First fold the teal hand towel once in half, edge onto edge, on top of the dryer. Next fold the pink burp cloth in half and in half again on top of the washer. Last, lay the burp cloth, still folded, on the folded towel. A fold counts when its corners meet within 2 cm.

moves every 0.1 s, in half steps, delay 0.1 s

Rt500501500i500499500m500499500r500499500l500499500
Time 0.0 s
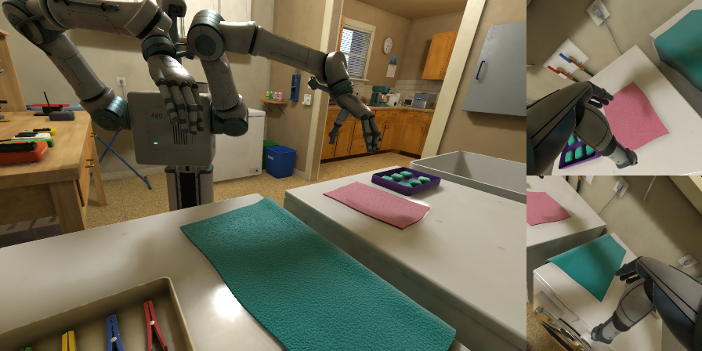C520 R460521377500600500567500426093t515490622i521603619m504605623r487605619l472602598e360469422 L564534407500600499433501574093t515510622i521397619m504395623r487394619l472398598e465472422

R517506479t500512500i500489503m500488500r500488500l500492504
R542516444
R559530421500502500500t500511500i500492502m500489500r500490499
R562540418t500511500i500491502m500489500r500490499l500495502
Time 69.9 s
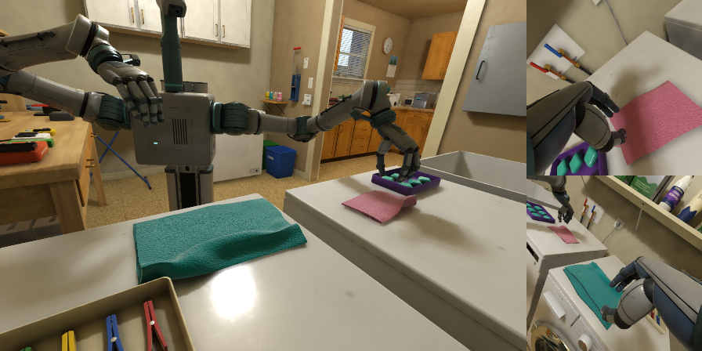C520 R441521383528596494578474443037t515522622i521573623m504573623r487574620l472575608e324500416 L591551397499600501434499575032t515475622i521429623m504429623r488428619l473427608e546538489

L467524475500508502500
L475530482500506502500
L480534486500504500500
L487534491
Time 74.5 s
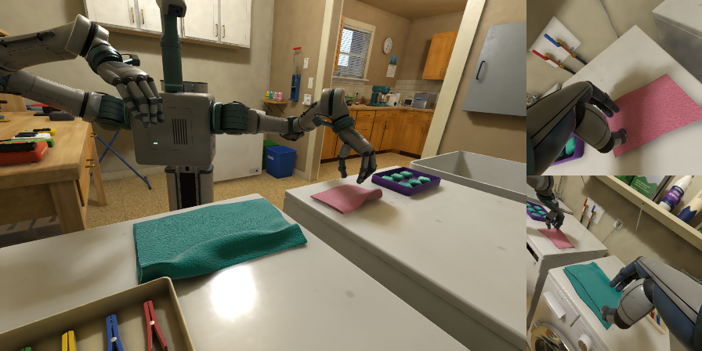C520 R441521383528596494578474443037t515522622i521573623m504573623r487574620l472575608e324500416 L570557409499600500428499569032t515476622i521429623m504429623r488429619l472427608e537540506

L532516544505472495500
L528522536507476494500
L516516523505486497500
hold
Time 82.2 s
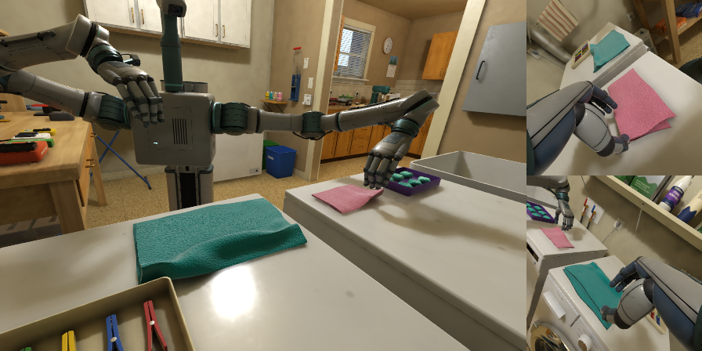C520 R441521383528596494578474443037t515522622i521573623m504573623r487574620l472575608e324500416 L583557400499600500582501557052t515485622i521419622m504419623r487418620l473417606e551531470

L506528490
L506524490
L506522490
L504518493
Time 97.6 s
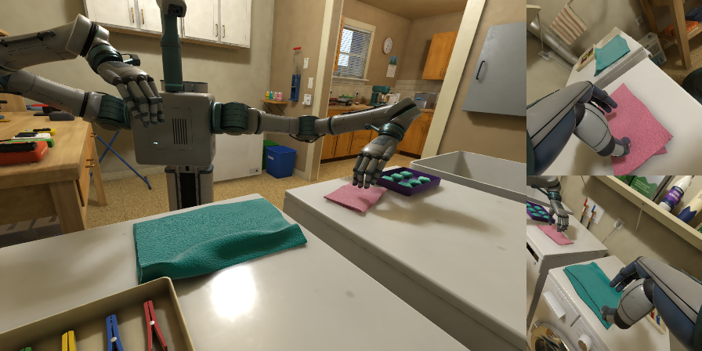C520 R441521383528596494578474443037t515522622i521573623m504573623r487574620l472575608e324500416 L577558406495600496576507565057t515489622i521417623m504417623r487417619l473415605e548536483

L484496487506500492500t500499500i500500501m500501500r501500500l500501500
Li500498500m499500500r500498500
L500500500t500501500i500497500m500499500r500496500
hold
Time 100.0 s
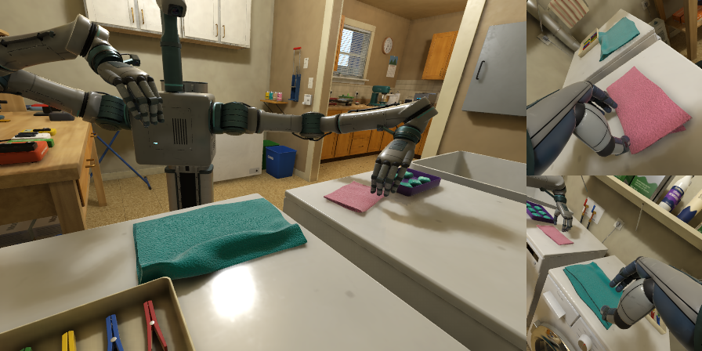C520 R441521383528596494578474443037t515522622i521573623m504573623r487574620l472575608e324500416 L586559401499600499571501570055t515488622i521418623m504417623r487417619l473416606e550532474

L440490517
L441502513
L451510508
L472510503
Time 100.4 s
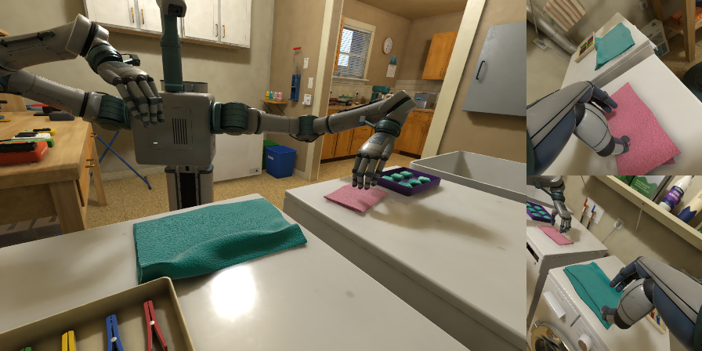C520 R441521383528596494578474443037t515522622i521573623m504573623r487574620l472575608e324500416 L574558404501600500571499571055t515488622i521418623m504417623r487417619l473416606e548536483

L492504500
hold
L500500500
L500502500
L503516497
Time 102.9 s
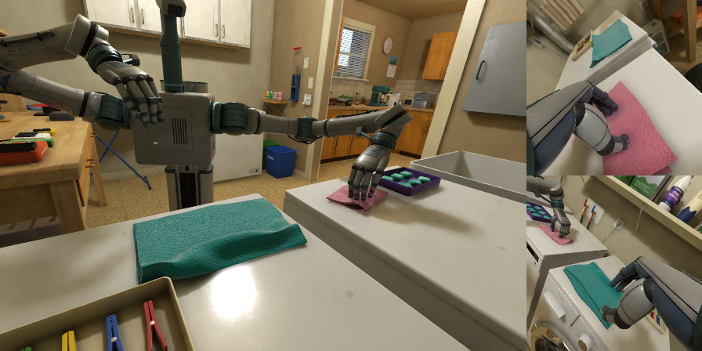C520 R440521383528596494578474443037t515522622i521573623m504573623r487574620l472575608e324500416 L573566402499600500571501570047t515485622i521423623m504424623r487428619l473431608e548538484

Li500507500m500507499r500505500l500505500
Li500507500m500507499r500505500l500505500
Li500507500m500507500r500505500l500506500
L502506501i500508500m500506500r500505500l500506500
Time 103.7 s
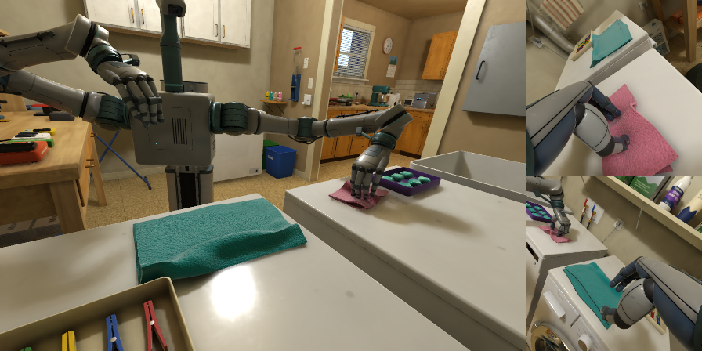C520 R441521383528596494578474443037t515522622i521573623m504573623r487574620l472575608e324500416 L573566402499600500571501570034t515486622i521438623m504436623r487439619l473442608e548538484

Li500504499m500506500r500505500l500501500
Lm500506500r500505500l500503499
Li500503499m500506500r500505500
Li500501500m500506500r500505500
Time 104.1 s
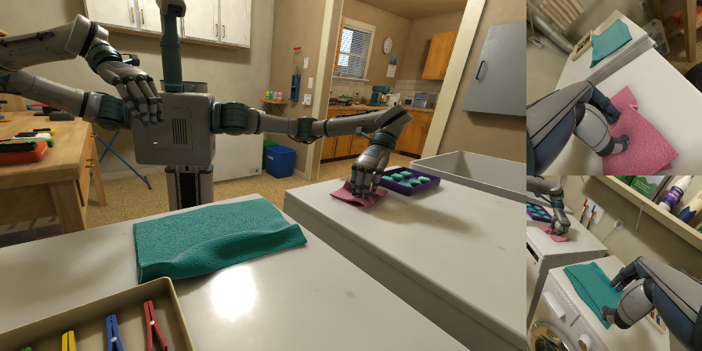C520 R440521383528596494578474443037t515522622i521573623m504573623r487574620l472575608e324500416 L573566402500600500571501570028t515486622i521443621m504443623r487445619l472447607e548538484

Li500497501m500506500r500505500l500501500
Lm500506499
Li500503499m500502499
hold
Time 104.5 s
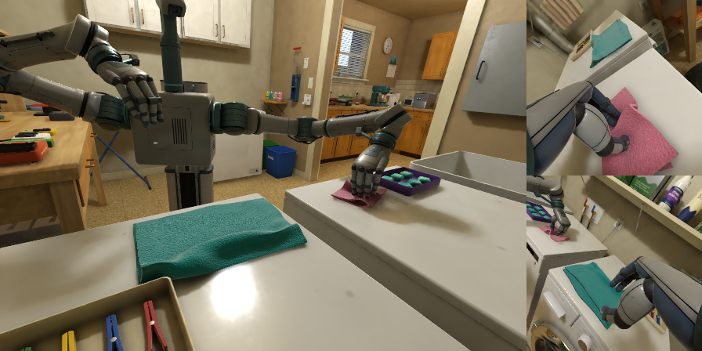C520 R440521383528596494578474443037t515522622i521573623m504573623r487574620l472575608e324500416 L573566402500600500571501570025t514486622i521443622m504449624r487452619l473450606e548538484

Li500503499
L502506501
hold
L502508501i500494502
Lt501490499m500502499r500496500l500496501
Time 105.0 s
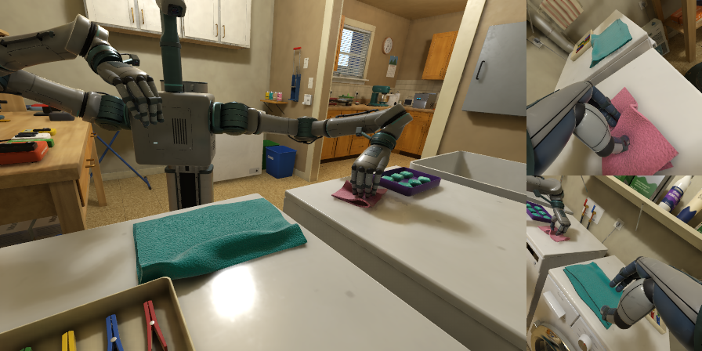C520 R440521383528596494578474443037t515522622i521573623m504573623r487574620l472575608e324500416 L573566402500600500571500570024t514487622i521447620m504450623r487453619l473450606e548538484

Lt502474494i500503499m501507497
Lt504459485i499515494m501512494r500498500l500499500
Lt505459482i499520492m501515493r500502500l500503499
Lt504467484i499518492
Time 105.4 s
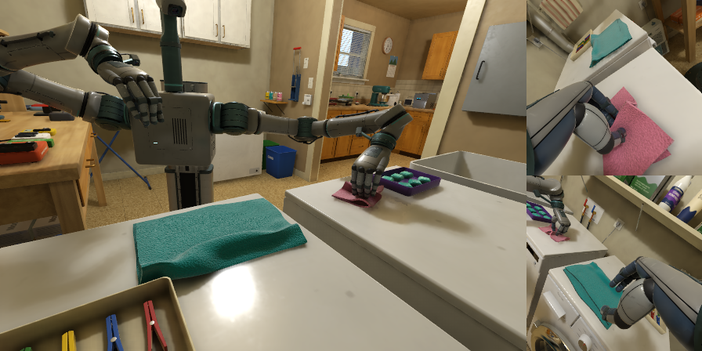C520 R441521383528596494578474443037t515522622i521573623m504573623r487574620l472575608e324500416 L574566403500600500571500570011t515474620i521445621m504452622r487450619l473447607e548538484

Lt504467484i500516493m500512494
Lt505465483i499517492
Lt505463481i498518490
hold
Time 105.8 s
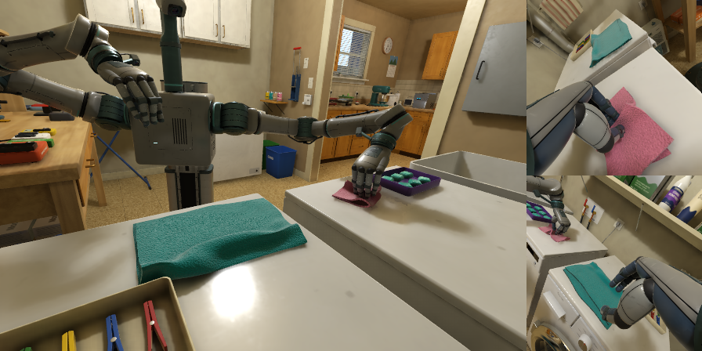C520 R441521383528596494578474443037t515522622i521573623m504573623r487574620l472575608e324500416 L574566403500600500571500570002t515469620i520451619m504452623r487452619l473450606e548538484

L502498500i499518490
L502488500
L502478501t505464481i498519490
L502466501
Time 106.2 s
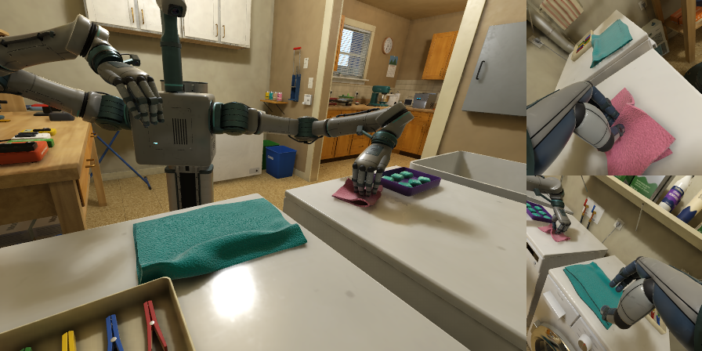C520 R441521383528596494578474443037t515522622i521573623m504573623r487574620l472575608e324500416 L574564403500600500571500570002t516468620i521451619m504451623r487452619l473450606e548538484

L502458501
L502456501
L503456503m501514492
L503456503
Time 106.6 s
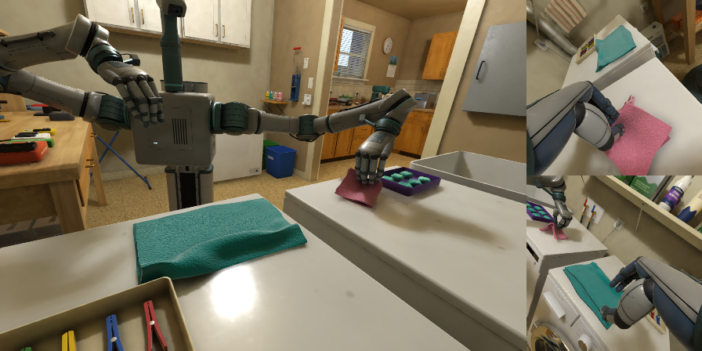C520 R441521383528596494578474443037t515522622i521573623m504573623r487574620l472575608e324500416 L574555403499600500571500570002t516467620i521450619m504451624r487452619l473450606e548536482

L502460501t505464480
L502478500
L500494500
hold
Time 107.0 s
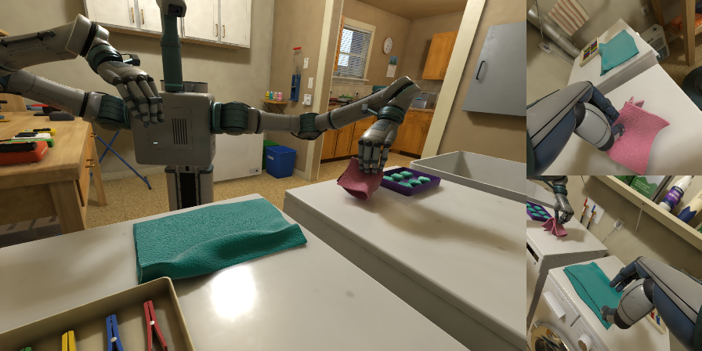C520 R441521383528596494578474443037t515522622i521573623m504573623r487574620l472575608e324500416 L575549404499600500571500570002t516467620i521450620m504451624r487452619l473450606e549534480

hold
hold
hold
hold
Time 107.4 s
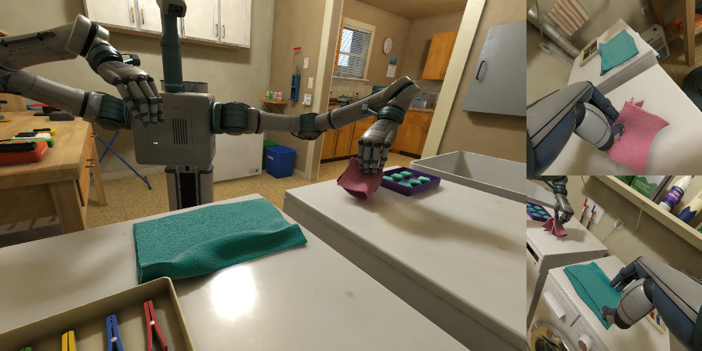C520 R441521383528596494578474443037t515522622i521573623m504573623r487574620l472575608e324500416 L575549404499600500571500570002t516467620i521450620m504451624r487452619l473450606e549534480

hold
hold
hold
L500500498510504489500
L498500499519506477500
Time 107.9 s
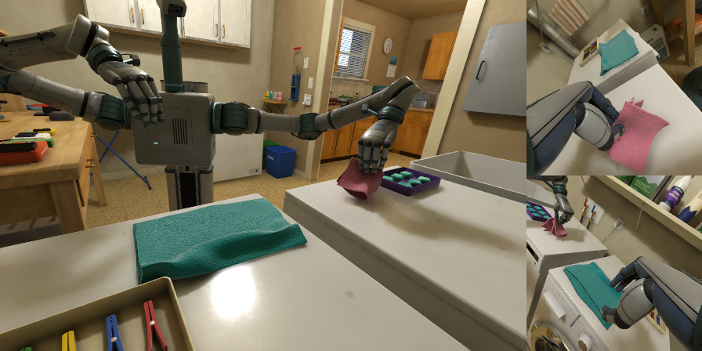C520 R441521383528596494578474443037t515522622i521573623m504573623r487574620l472575608e324500416 L575549404500600501571499570002t516467620i521450620m504451624r487452619l473450606e549534480

L493500498522508474500
L491500498522510474500
L493502498522510474500
L493504496522508472500
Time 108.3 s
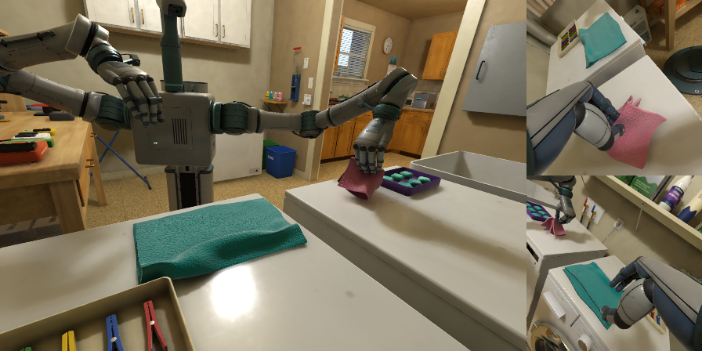C520 R441521383528596494578474443037t515522622i521573623m504573623r487574620l472575608e324500416 L574549404520597517573474563002t516468620i521451619m504451623r487452619l473450606e550531477

L491508496522508472500
L486510495520510474500
L480518495520512474500i498519490
L475526492520512472500
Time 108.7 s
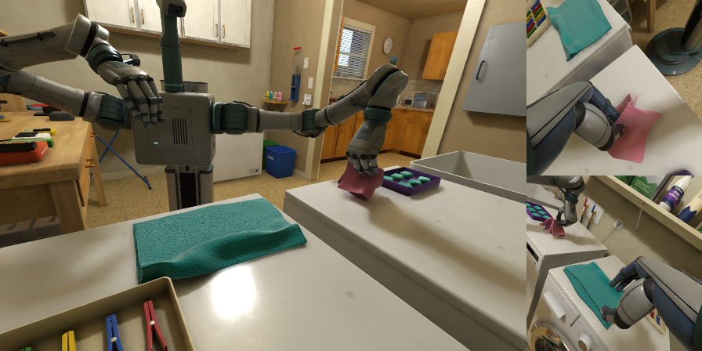C520 R441521383528596494578474443037t515522622i521573623m504573623r487574620l472575608e324500416 L573550403540587530569450552002t516468621i521451619m504452623r487452619l473450606e550530473

L472530488516510475500t505463480
L470532487515508478500
L467530485512506481500t504462479i498519490
L467526485509506485500
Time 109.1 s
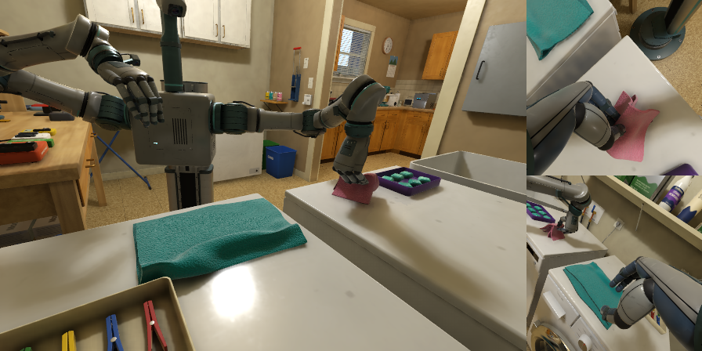C520 R441521383528596494578474443037t515522622i521573623m504573623r487574620l472575608e324500416 L567556401557573537562432540002t516468621i521452619m504452623r487452619l473450606e551529470

L469522485507504488500
L471520484506502490500
L473518484504500493500
L471516484505500495500
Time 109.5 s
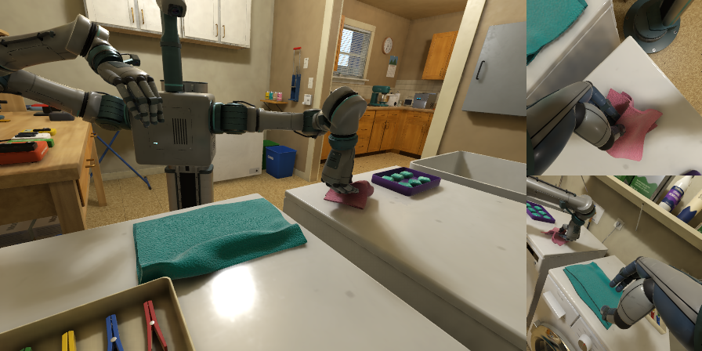C520 R441521383528596494578474443037t515522622i521573623m504573623r487574620l472575608e324500416 L562560398564567539557425535002t516468621i521452619m504452623r487452619l473450606e551528467

L474512486503500495500
L478510487501500496500
L485506491
hold
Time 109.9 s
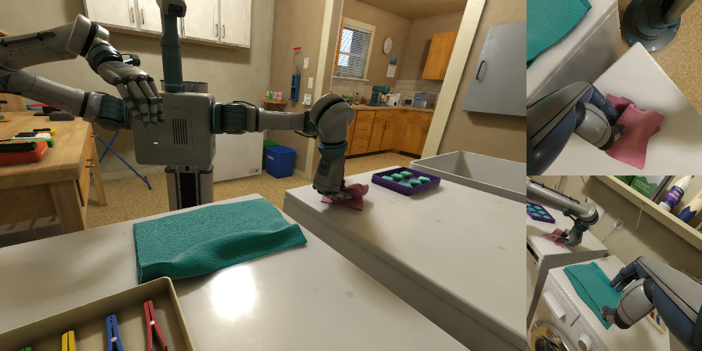C520 R441521383528596494578474443037t515522622i521573623m504573623r487574620l472575608e324500416 L557563395566563541553422533002t516468621i521452619m504452623r487452619l473450606e551528462

hold
hold
hold
L508482508502504500500
L516464515502508500500
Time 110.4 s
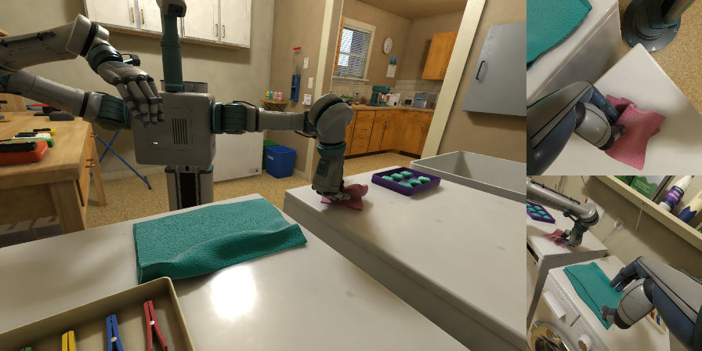C520 R441521383528596494578474443037t515522622i521573623m504573623r487574620l472575608e324500416 L556563394566563541553422533002t516468621i521452619m504452623r487452619l473450606e551528462

L521454519501508498500
L523454519503510495500
L522462515504510493500
L524470513505510488500
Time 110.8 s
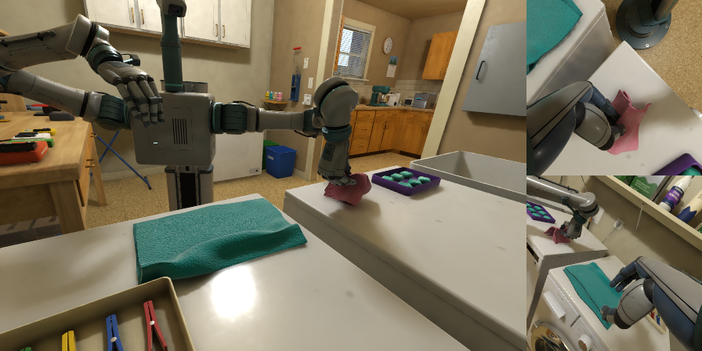C520 R441521383528596494578474443037t515522622i521573623m504573623r487574620l472575608e324500416 L561553398571561536554421528002t516468621i521452619m504452623r487452619l473450606e551528465

L525478510505510488500
L525482508505508486500
L522488507506508484500
L520492507510508481500
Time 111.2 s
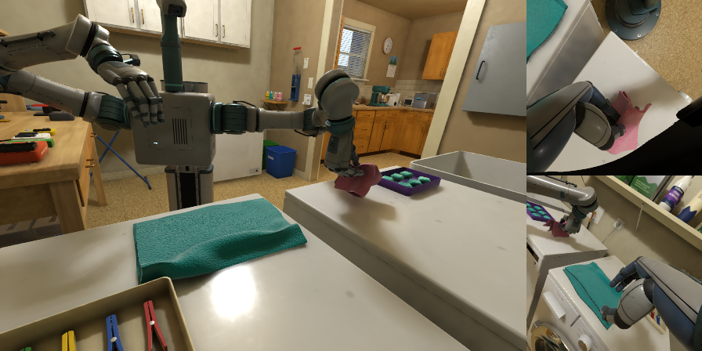C520 R441521383528596494578474443037t515522622i521573623m504573623r487574620l472575608e324500416 L566549400577554534549416523001t516468621i521452619m504452623r487452619l473450606e551527466

L518492506509508477500
L520492505512508472500
L522494505513508468500
L519500503512510466500
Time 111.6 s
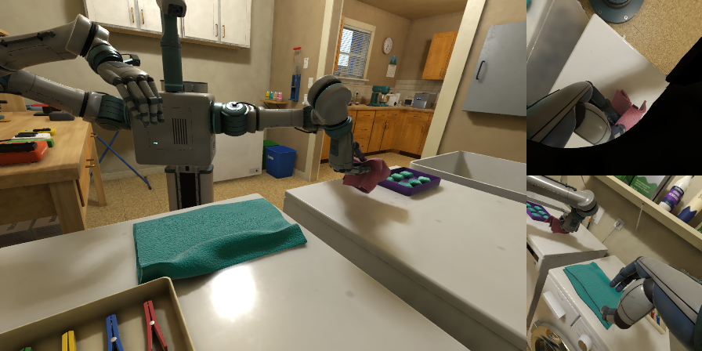C520 R441521383528596494578474443037t515522622i521573623m504573623r487574620l472575608e324500416 L571545402588535532532406512001t516469621i521452619m504452623r487452619l473450606e551524467

L515502502509508471500
L507502502506504484500
hold
L500500500
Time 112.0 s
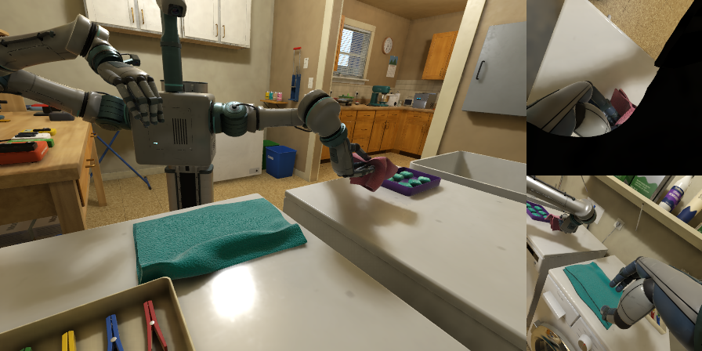C520 R441521383528596494578474443037t515522622i521573623m504573623r487574620l472575608e324500416 L574545402594517530517401505001t516469621i521452619m504453623r487452619l473450606e551523467

hold
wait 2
L509510502
L516520504
L514526505
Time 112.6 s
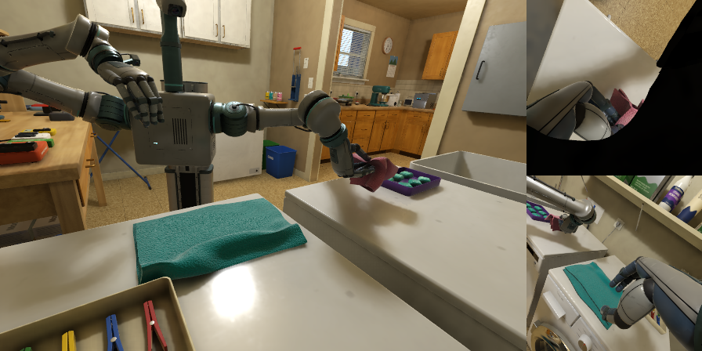C520 R441521383528596494578474443037t515522622i521573623m504573623r487574620l472575608e324500416 L575546402594517530517402505001t516469621i521452619m504453623r487452619l473450606e551523468

L505530503
L491528498500500500500
L482524494
L473520492498500500500
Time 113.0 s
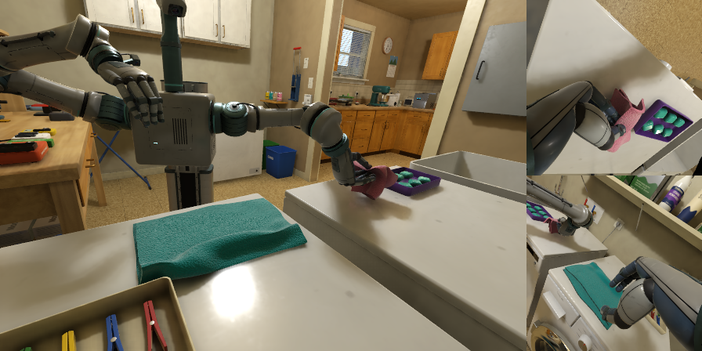C520 R441521383528596494578474443037t515522622i521573623m504573623r487574620l472575608e324500416 L576552403594517530517402505001t516469621i521452619m504453623r487452619l473450606e551524469

L469514491
L467510492499500502500
L467508490499500504500
L467508490500500506500
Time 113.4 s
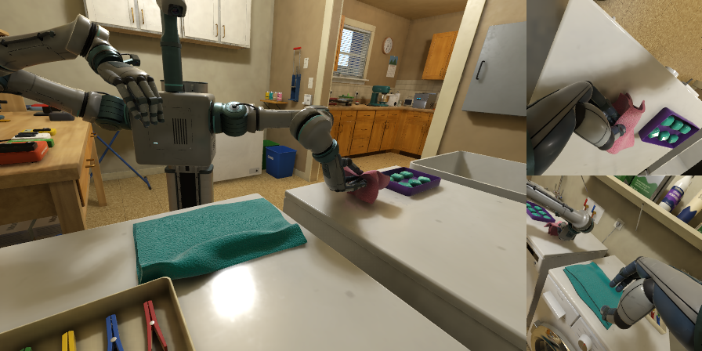C520 R441521383528596494578474443037t515522622i521573623m504573623r487574620l472575608e324500416 L569555401594518530517402506001t516469621i521452619m504453623r487452619l473450606e551525466

L462510489498500509500
L462512489497498513500
L464512488494498518500
L468510489493500520500
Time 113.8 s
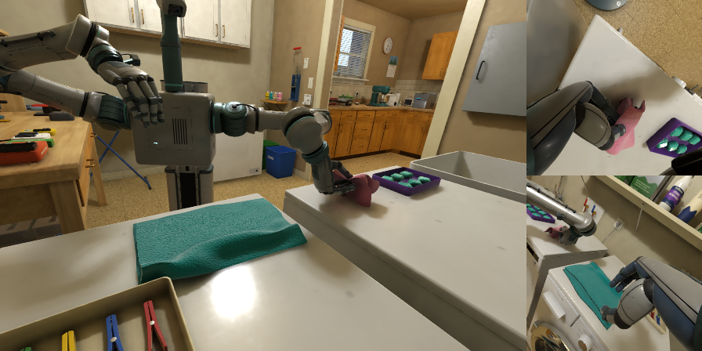C520 R441521383528596494578474443037t515522622i521573623m504573623r487574620l472575608e324500416 L561557398592525530524403508001t516468621i521452619m504452623r487452619l473450606e551528462

L469510491493500522500
L471510491494500524500
L473508490494500524500
L475508492494500524500
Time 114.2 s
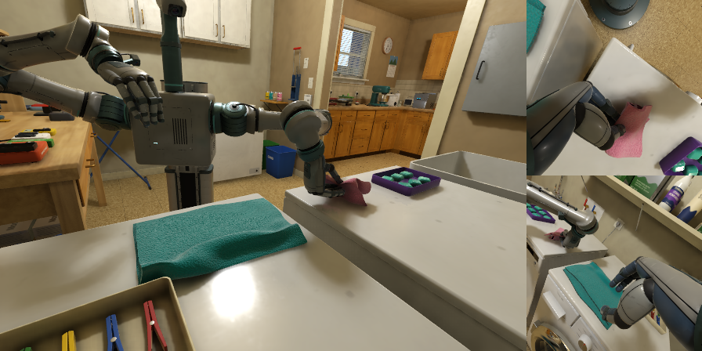C520 R441521383528596494578474443037t515522622i521573623m504573623r487574620l472575608e324500416 L555560396588539528537408512002t516468621i521452619m504452623r487452619l473450606e551528461

L478508495493500522500
L487504497496500516500
L496502499498500507500
Li498520489
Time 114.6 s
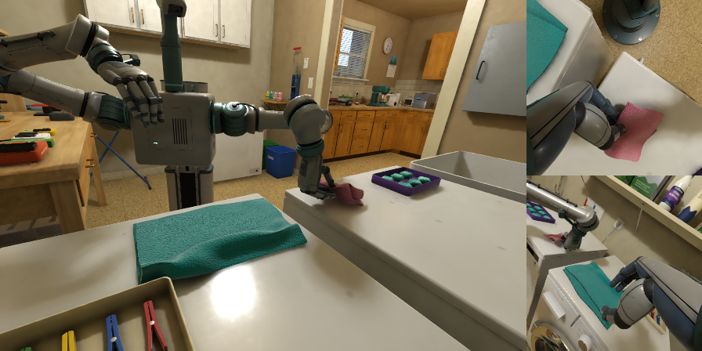C520 R441521383528596494578474443037t515522622i521573623m504573623r487574620l472575608e324500416 L550562395579555525553417517002t516468621i521451619m504452623r487452619l473450606e551527463

hold
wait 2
Lt504463480l501502500
Lt503468485i499514493m500508495r500496501l499498501
Lt500486495i500498500m499491500r500488501l497489502
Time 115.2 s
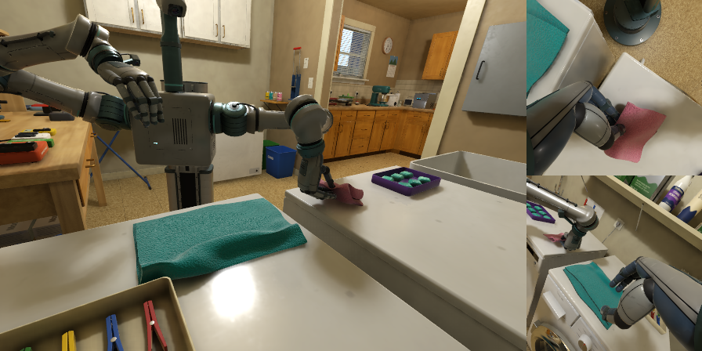C520 R441521383528596494578474443037t515522622i521573623m504573623r487574620l472575608e324500416 L550562395579556525553417517002t517468621i521451619m504452623r487452619l473450606e551527463

Lt499503500i500484503m500484500r499481500l499483502
Lt499507501i501482503m501483500r500486500l500482501
Lt499510502i500484502m502486499r501493499
Lt499506501i500493501m501493499r501495500l501494500
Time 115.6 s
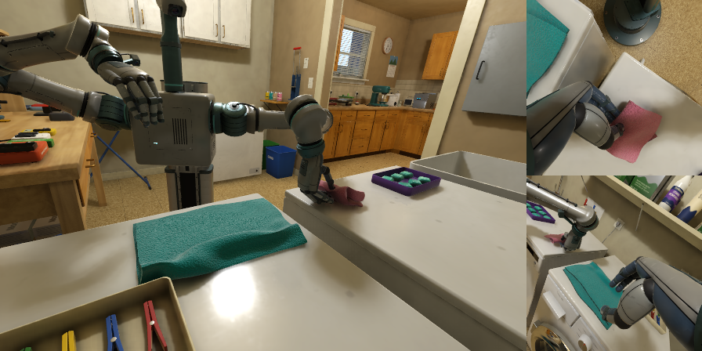C520 R441521383528596494578474443037t515522622i521573623m504573623r487574620l472575608e324500416 L550562395579556525553417517015t516468621i521437622m503438623r487436620l472435608e551527463

Lt500502500i500499500m501497500
Lr500497500
hold
hold
hold
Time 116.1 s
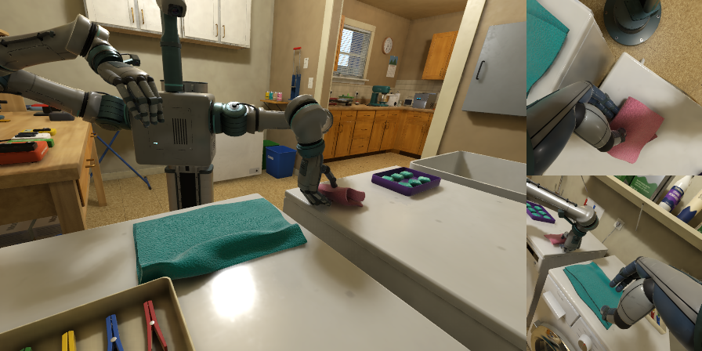C520 R441521383528596494578474443037t515522622i521573623m504573623r487574620l472575608e324500416 L550562395579556525553417517028t515474622i521431623m504431623r488431620l473429608e551527463

hold
L496498499
L487498497499500502500
L481496497499500504500
L481494497500500506500
L480492495498500509500
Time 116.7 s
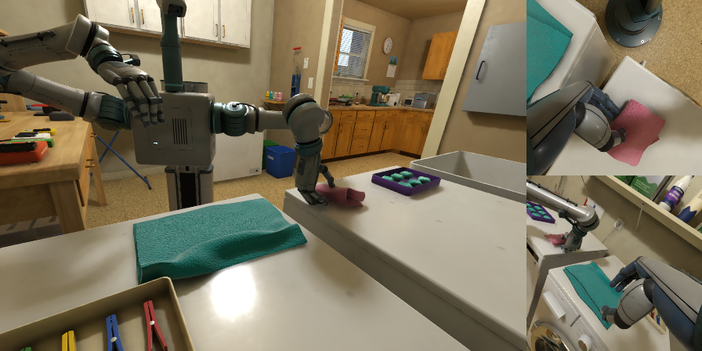C520 R441521383528596494578474443037t515522622i521573623m504573623r487574620l472575608e324500416 L547562394578557525555418518028t515474622i521431623m504431623r488431620l473429608e551527462

L478490493497500511500
L478484493496500516500
L482480494494500518500
L489484497495500514500
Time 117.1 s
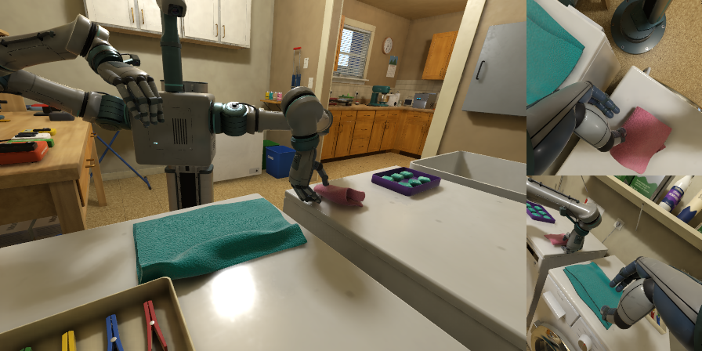C520 R441521383528596494578474443037t515522622i521573623m504573623r487574620l472575608e324500416 L543560393574563524560422519028t515474622i521431623m504431623r488431620l473429608e551528461

L496494499
hold
hold
hold
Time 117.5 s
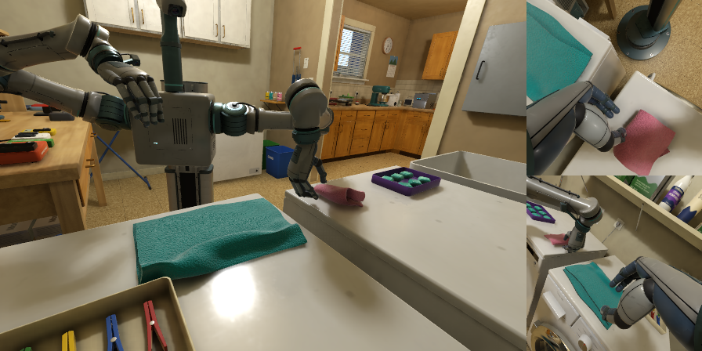C520 R441521383528596494578474443037t515522622i521573623m504573623r487574620l472575608e324500416 L541558392569569522566428521028t515474622i521431623m504431623r488431620l473429608e551527461

L507476504492480518500t500499500i500501500m500501500l500499500
L515454509484462537500t500495499l500501500
L520452516480452542500t500499500i500499500r500501500l500501500e500482549
L523464517480448536500i500500501l500499500e498488556
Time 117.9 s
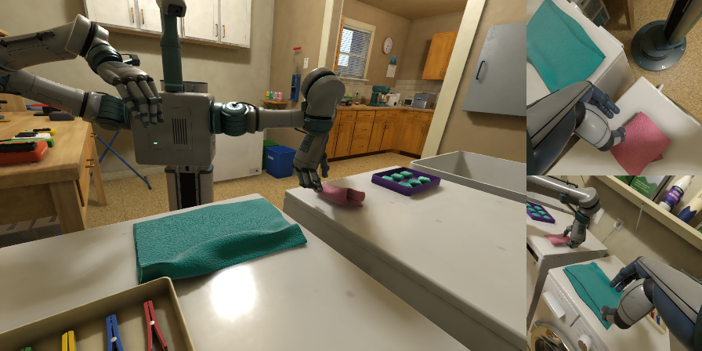C520 R441521383528596494578474443037t515522622i521573623m504573623r487574620l472575608e324500416 L542552394551582527572442539025t515471621i521432623m504432623r488431620l473429608e551525465

L525478518480444526500l500500499
L528490520478440520500i500501500l500500499
L531496523477438516500l500501500
L533496525476440512500t500501500
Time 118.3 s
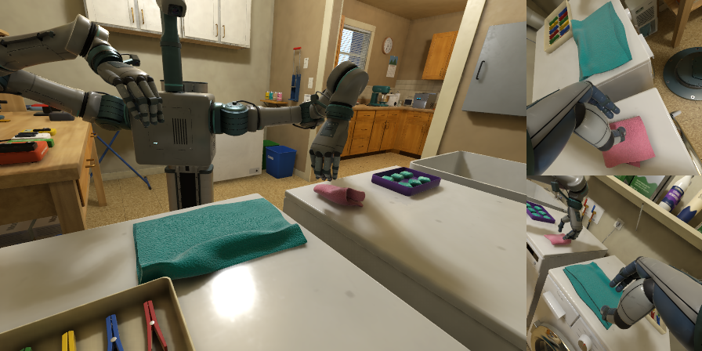C520 R441521383528596494578474443037t515522622i521573623m504573623r487574620l472575608e324500416 L546549398522594528556465575025t515472622i521432623m504432623r488432620l473430607e549522479

L533496525477440508500
L533496523479438507500
L530498521481436505500
L528500522482438502500
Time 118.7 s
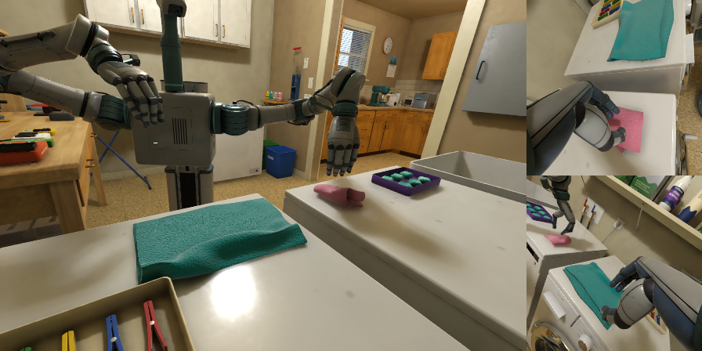C520 R441521383528596494578474443037t515522622i521573623m504573623r487574620l472575608e324500416 L553548403505598518517481597026t515473622i521432623m504432623r488432620l473430608e544522496

L526500520484436500500
L521504519487436497500
L521510517489436497500
L519516518490436494500
